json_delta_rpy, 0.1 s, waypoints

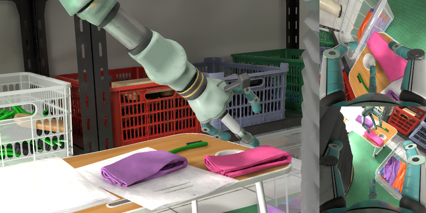R 356 -54 455, 18 87 -46, 91 -32 -25, 142, tips 0 -82 147, 71 41 147, -71 41 147. L 422 264 348, 52 -56 -64, -85 -40 -33, 82, tips 0 49 147, 42 -24 147, -43 -25 146. Camera -608 178 594, 95 24 -19, 24 -97 -5

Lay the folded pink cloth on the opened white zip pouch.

{"right": {"position": {"x": 0.0, "y": -0.1, "z": -0.2}, "rotation": {"roll": -0.1, "pitch": -0.1, "yaw": 0.0}}, "left": {"position": {"x": 9.6, "y": 2.3, "z": -20.0}, "rotation": {"roll": 0.1, "pitch": 0.0, "yaw": 0.1}, "thumb": {"thumb_x": 0.0, "thumb_y": -0.5, "thumb_z": 0.0}, "index": {"index_x": -0.4, "index_y": 0.6, "index_z": 0.0}, "middle": {"middle_x": 1.0, "middle_y": 0.3, "middle_z": -0.2}}}
